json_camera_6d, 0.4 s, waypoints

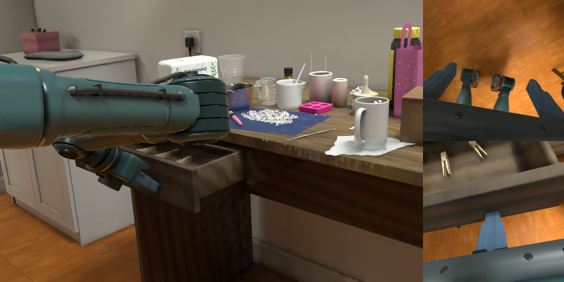R -122 91 993, 57 47 68, 70 16 -69, 0. L -505 -110 876, 6 96 29, 100 -6 -2, 110. Camera 384, -6 -96 -29
{"right": {"position": [-0.122, 0.091, 0.993], "rotation": [0.435, -0.870, 0.233, 0.700, 0.164, -0.695], "gripper": 0.000}, "left": {"position": [-0.505, -0.110, 0.876], "rotation": [0.007, -0.291, 0.957, 0.998, -0.056, -0.024], "gripper": 0.110}}

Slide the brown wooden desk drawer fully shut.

{"right": {"position": [-0.051, 0.066, 1.060], "rotation": [0.392, -0.903, 0.177, 0.700, 0.168, -0.694], "gripper": 0.000}, "left": {"position": [-0.505, -0.110, 0.876], "rotation": [0.007, -0.291, 0.957, 0.998, -0.056, -0.024], "gripper": 0.110}}
